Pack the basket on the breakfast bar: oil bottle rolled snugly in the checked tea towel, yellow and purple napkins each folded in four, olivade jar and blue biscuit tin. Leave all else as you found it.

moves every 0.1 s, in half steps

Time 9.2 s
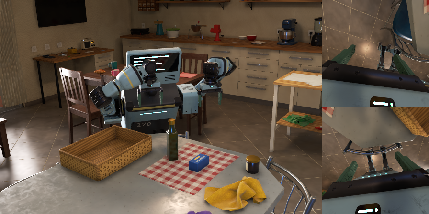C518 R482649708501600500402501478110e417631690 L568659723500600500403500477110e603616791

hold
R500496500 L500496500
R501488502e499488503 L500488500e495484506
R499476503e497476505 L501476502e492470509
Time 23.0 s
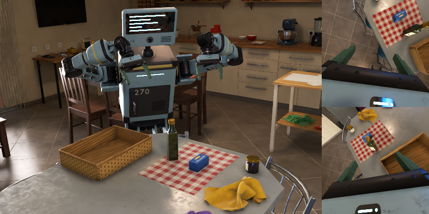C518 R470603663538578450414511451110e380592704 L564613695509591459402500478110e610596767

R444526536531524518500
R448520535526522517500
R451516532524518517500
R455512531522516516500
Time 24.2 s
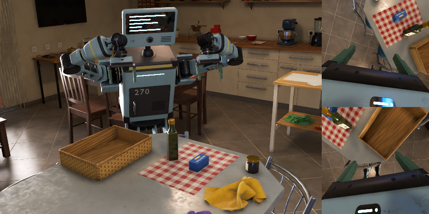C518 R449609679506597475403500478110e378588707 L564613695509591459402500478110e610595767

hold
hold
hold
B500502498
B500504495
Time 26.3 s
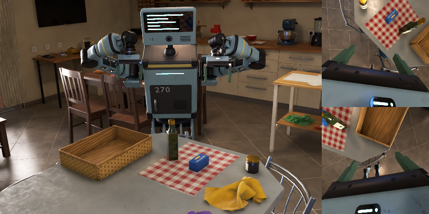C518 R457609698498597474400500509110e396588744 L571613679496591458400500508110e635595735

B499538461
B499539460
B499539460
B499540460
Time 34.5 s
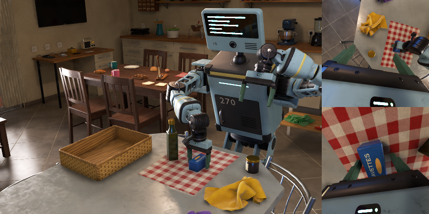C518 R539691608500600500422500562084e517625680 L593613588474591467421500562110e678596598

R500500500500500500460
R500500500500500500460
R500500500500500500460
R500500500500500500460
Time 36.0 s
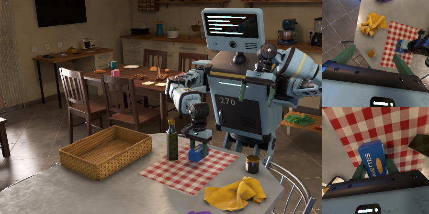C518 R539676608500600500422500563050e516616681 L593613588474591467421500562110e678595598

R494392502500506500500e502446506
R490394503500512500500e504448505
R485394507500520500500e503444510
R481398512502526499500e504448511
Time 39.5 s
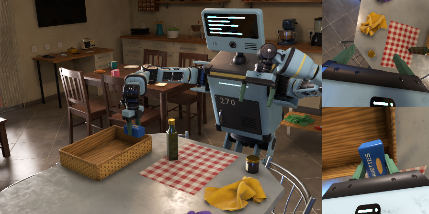C518 R463666651500600500562500579050e481610726 L593613588474591467421500562110e678596597

R497580511e494530508
R497596511e494542508
R499588504e497538499
R502564499
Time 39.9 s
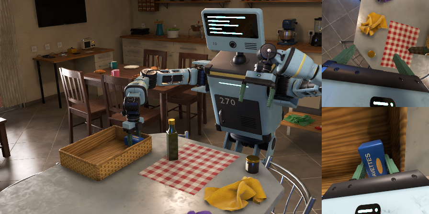C518 R462685653500600500562500578050e480617726 L593613588474591467421500562110e678596598

R502538499498498501514
R500516500
R501506502500500500500
hold
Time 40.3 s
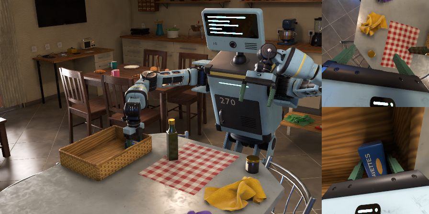C518 R462690653500600500562500579064e480620726 L593613588474591467421500562110e678596598

hold
hold
R500456500 L469520522494508508497
R499414498 L437538547488516516494
R497394499e502450506 L426546557487518519500
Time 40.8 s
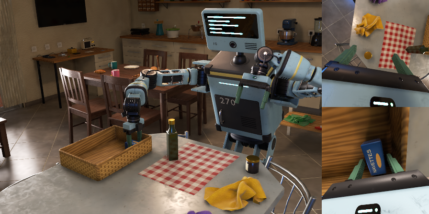C518 R462681653500600500561500579064e480616727 L587617592467587465425498566104e676597597

R501400502499500498508e504450505 L425544555488518521496
R507400510496496493500 L427546554488518521500
R517404522491490486519 L428546556488518521497
R527416540486482477500 L426546557489518518500e453518490
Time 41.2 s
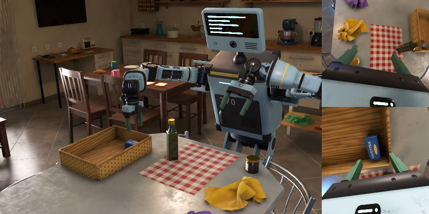C518 R464659655505600496559500581085e480607732 L571627605449578463435494576097e668601594

R534426548483478472507 L426542557487518519497e447518491
R529450539486482477500 L428542556488518521500e445526492
R518474524491490486500 L428546556488520521496e441534493
R509490508498496492500 L427544554487520519500e434534498
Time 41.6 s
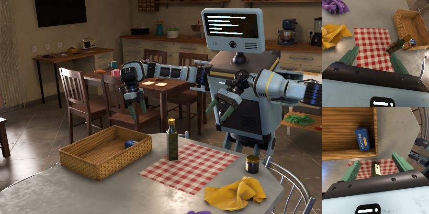C518 R470648664521597488548501588092e478606744 L555637617434566464448493585090e655606593

L427542554487518519497e431538501
L428544556488518521500e430544505
R500502500500500500500 L429548556488518521500e433552508
L435554546487518519500e444560509
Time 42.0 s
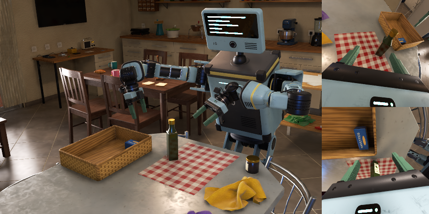C518 R470647664523597488547500588092e478606744 L539647630420552469461495592087e640616594

R500500500 L440566536487518519500e457572511
L451580518487516519500e480580509
L463582503489516518503e498578507
L480566496492512513500e508558504
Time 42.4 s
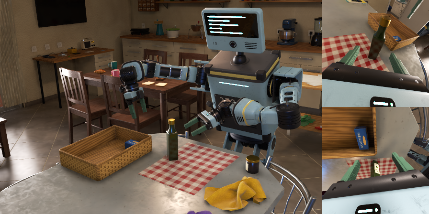C518 R470647664523597488547500588092e478606744 L528662636411538476474498596090e634632596

L492536494495506506496e508536504
L496512495497502503500e505512503
L499506498
L499502498
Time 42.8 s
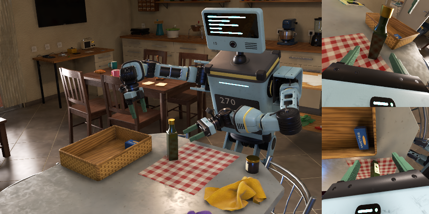C518 R470647664522597488547500588092e478606744 L527667635409534478476500597086e635636596

hold
hold
hold
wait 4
L467514494
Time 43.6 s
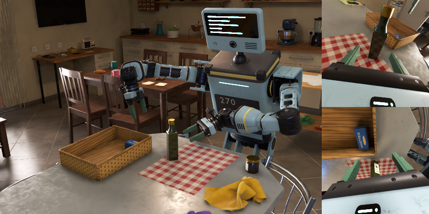C518 R470647664522597488547500588092e478606744 L526668635409534478476500597086e635636596

L435526487
L427530487
L434526489e454510521
L446520490e462504518
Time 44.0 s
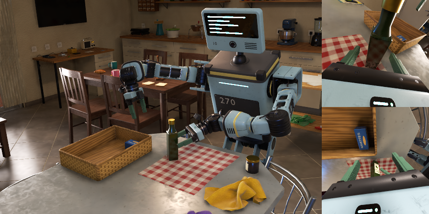C518 R470647664523597488547500588092e478606744 L511674632409534478476500597086e625639601

L459514490e473504515
L477508495
L493504498
hold
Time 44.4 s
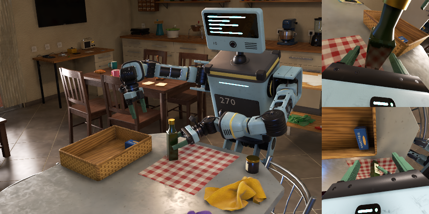C518 R470647664523597488547500588092e478606744 L507675631409534478476500597086e622640603

L502500499502500499460
L500500500502500499460
L500500500500500500460
L500500500500500500460
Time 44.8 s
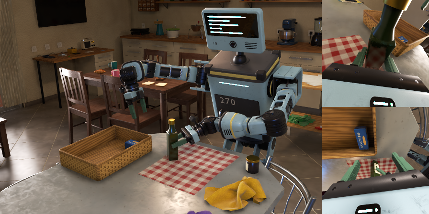C518 R470647664523597488547500588092e478606744 L507675631409534478476500597047e622640603

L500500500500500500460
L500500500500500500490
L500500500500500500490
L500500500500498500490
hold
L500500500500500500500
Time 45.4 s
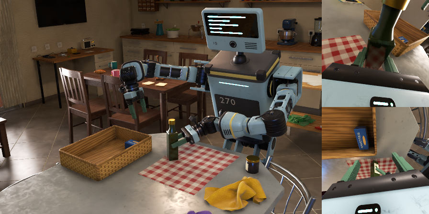C518 R470647664523597488547500588092e478606744 L507675631409534477476500597047e621640603

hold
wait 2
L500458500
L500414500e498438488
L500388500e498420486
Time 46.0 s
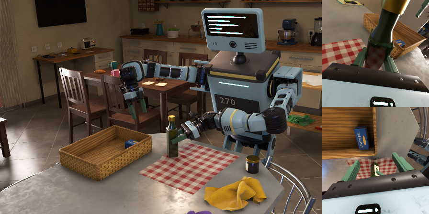C518 R470647663523597488547500588092e478606744 L507667631409535478476500597049e621634602

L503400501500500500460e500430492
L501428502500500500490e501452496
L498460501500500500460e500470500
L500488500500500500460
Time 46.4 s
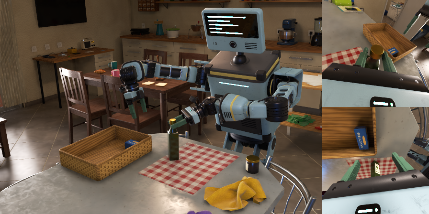C518 R470647664523597488547500588092e478606744 L507651631409535478476500597039e621623600

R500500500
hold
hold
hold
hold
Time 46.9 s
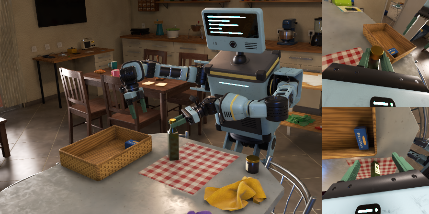C518 R470647664523597488547500588092e478606744 L507650631409535478476500597030e622622600

L500498500500500500536
hold
hold
hold
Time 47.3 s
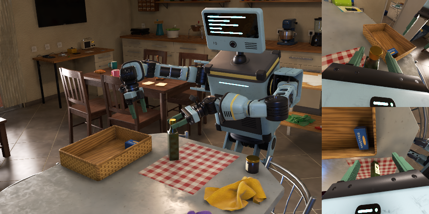C518 R470647664522597488547500588092e478606744 L507650631409535478476500597066e622622600

hold
L500502500
L500522500
L500558500
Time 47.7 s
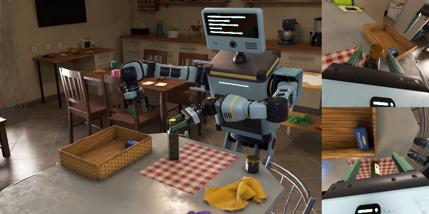C518 R470647664522597488547500588092e478606744 L507654631409535478476500597066e622624600

L500586500500500500503e497558505
L499590498e498560507
L499580498e500556508
L500564500e501544510
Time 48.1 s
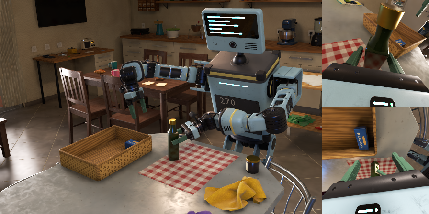C518 R470647664522597488547500588092e478606744 L507672631409535478476500597069e621636602

L500540500
L501518502
hold
hold
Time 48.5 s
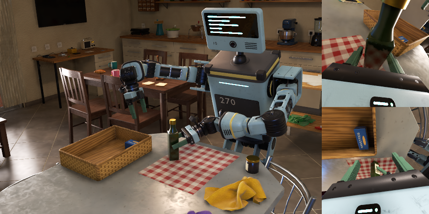C518 R470647664523597488547500588092e478606744 L507675631409534478476500597069e622640603

L500498500500500500460
L500500500500500500460
L499500498500500500460
L500500500500500500460
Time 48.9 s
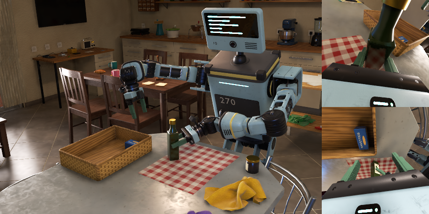C518 R470647664523597488547500588092e478606744 L507675631409534478476500597047e622640603

L500500500500500500490
L500500500500500500490
L500500500500500500490
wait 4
L500474500
L500448500
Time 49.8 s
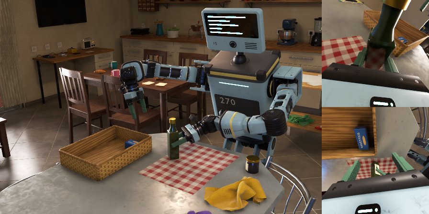C518 R470647664523597488547500588092e478606744 L507672631409535478476500597047e622639603

L498430501e497450490
L501436502e498452492
L500452500e499468496
L500472500e501484497
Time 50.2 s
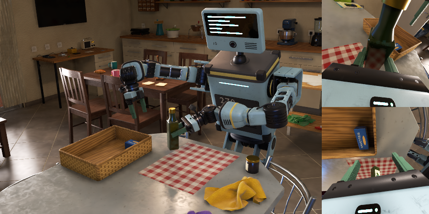C518 R470647664522597488547500588092e478606744 L507661631409535478476500597047e621630601

Le499494498
L502496499
hold
hold
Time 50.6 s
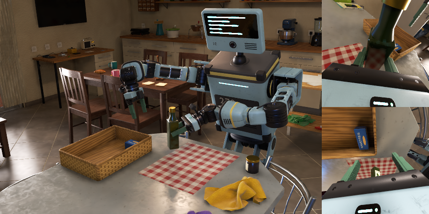C518 R470647664523597488547500588092e478606744 L507660631409535478476500597047e621629601

L510508491495510478500
L522518483490522455500
L528514476488524447500
L529514478490522449500
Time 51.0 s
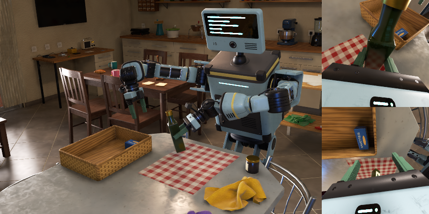C518 R470647664523597488547500588092e478606744 L512664627422561486492512599047e622613600

L526514477491522451500e488420521
L526512477489522451500e487450519
L530514476489522451500e481470519
L534516475490524447500e472486519
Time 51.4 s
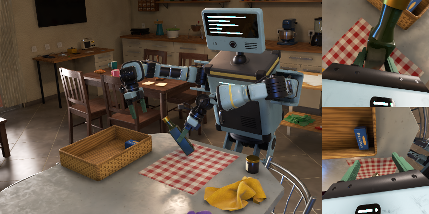C518 R470647664523597488547500588092e478606744 L518668621448585491515519597047e619601604

L535516472488526443500e462494525
L535516472488528441500e453504530
L537512472488528441500e446506536
L539516471488526441500e440512542
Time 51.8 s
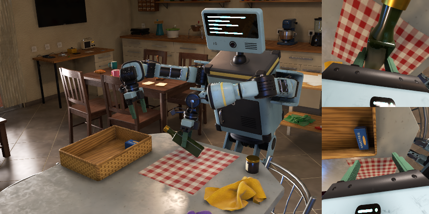C518 R470647664523597488547500588092e478606744 L526671615487599490542514590047e610601611

L538520467486526442500e437522547
L538530467486526442500e433536553
L535548470488524447500e436550551
L521574481492514467500e453558538
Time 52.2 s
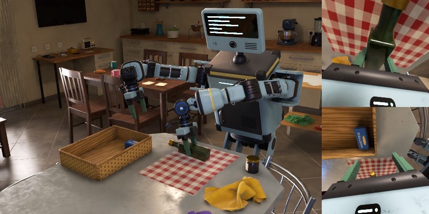C518 R470647664522597488547500588092e478606744 L533680609523595481561501579047e597608621

L510588491495506485500e471562522
L505570496e485546511
L502540499e493526504
L502514499e496508501
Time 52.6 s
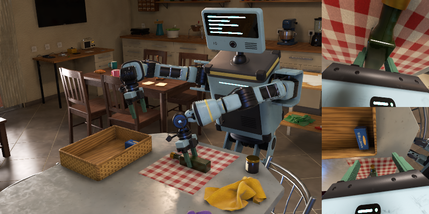C518 R470647664522597488547500588092e478606744 L533693608527594479562500579047e593618624

hold
hold
hold
L500500500500500500514
L500500500500500500523
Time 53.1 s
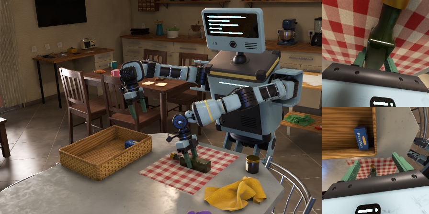C518 R470647664523597488547500588092e478606744 L533693608527594479562500579053e593618624

L500498500
L500490500
L500454500
L502416499500498500500
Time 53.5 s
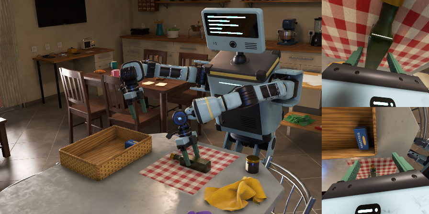C518 R470647664523597488547500588092e478606744 L533686608527594479562500579070e593616624

L508400493499494503500
R508500498 L519404486497486505497e528436481
R540506479499500498500 L537422470497470509507e546438467
R575510460497500497500 L555438453494454514497e569444451
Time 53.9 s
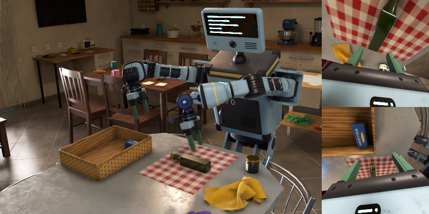C518 R476648661523596487547500588092e478606743 L539667603525595480548506588067e600602619

R594514452496500495500 L566456444491446519500e583454443
R596512451496500495500 L569466440492444521497e588458447
R594512452498500494500 L569472440492442521500e589462455
R592512452498502494500 L569470439492442521497
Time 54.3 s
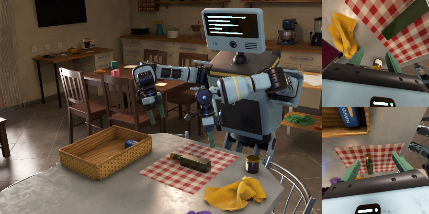C518 R496651650527595486548500588092e479606736 L554660590516597482505517598058e619593608

R593512454496502495500 L569470439491442519500
R593514454496500495500e513498454 L571472438491440519500
R594512452496500495500e517494448 L571470438490440522500
R594512452496500495500e519498448 L569470439490442522495
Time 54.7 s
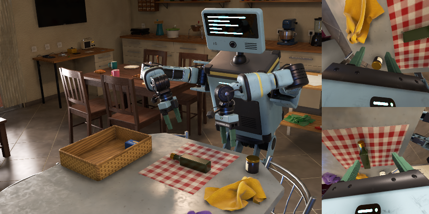C518 R517654640530594483548500588092e482606725 L569653576508598481459521589053e638588601

R594512452496502495500e522500445 L570470436490442520500
R593514454496502495500e526502442 L570472436491442519497
R593514454496500495500e529504440 L570472436492442521500
R592512452496500495500e535504439 L570470436490442522497e573508494
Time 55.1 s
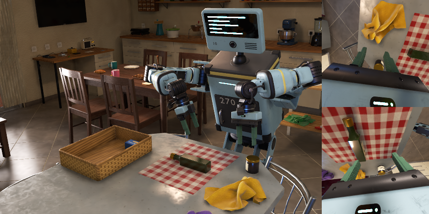C518 R537657629533592481549500587092e488606712 L584647562502597476422516561047e655586599

R594510452496500495500e539504437 L570470436490442520500
R593514454496500495500e543508436 L573472437490442520500
R592512452496502495500e548506439 L570468436490442522500e559514500
R593512454496502495500e552506440 L567472439491446519497e552524498
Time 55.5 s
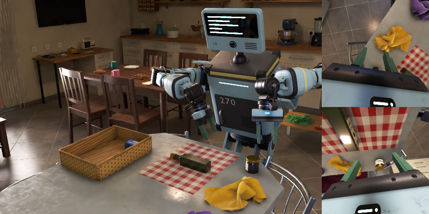C518 R557659619536591479549500587092e497607698 L600640548498595469402505521044e669588599

R594514454496500495500e557508440 L551482455494460514500
R592514452496500495500e561510441 L528488475496478508500
R590512453496502495500e564510444 L510494491497492503500
R593512454e571514446
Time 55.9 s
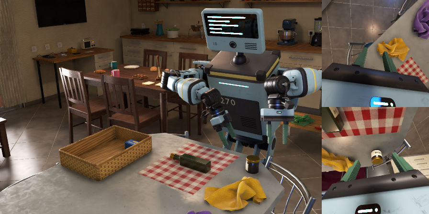C518 R578663608539589478550500587092e511609686 L605638543498594466400500506044e675590599

R594510454496500495500e573514452 L500498500500500500500
R589512455496500495500
R561510468
R534504481497500499500
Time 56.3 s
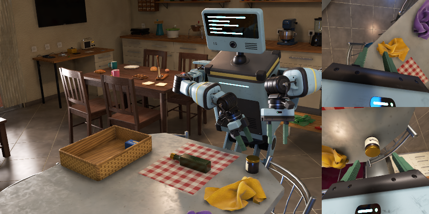C518 R594665600541588476550500587092e526613676 L605638543498594466400500506044e675590599

R512502492
hold
hold
hold
hold
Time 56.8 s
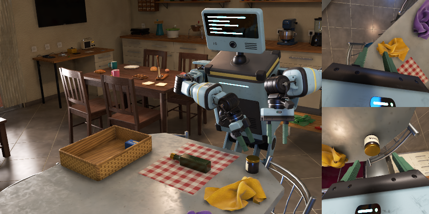C518 R595665600542588476550500587092e527613676 L605638543498594466400500506044e675590599

R506532492
R512566484
R517582482 L500502500
R518576484e530542488
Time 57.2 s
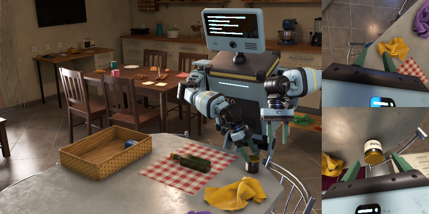C518 R597679596542588476550500587092e531621674 L605638543498594466400500506044e675590599

R515564489e525534492
R510548493e520528496
R505528496e510516499
hold
